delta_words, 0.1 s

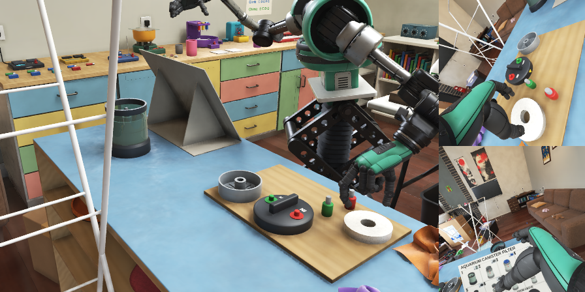R -104 132 1541, 8 51 -86, -98 -12 -16, 96, tips 15 -12 123, 21 106 124, 4 106 125, -13 107 122, -28 104 102. L 316 442 755, -2 99 -12, 100 2 1, 68, tips 14 -6 125, 24 -89 126, 7 -89 126, -10 -40 65, -21 -39 59. Base. Camera 526, 0 39 92, 100 -1 0

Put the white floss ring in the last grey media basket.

R right 0 L right 4 down 11 near 3 tipaway 0 open 28t501517499i500487500m500484500r500500500l500499499 B500500500
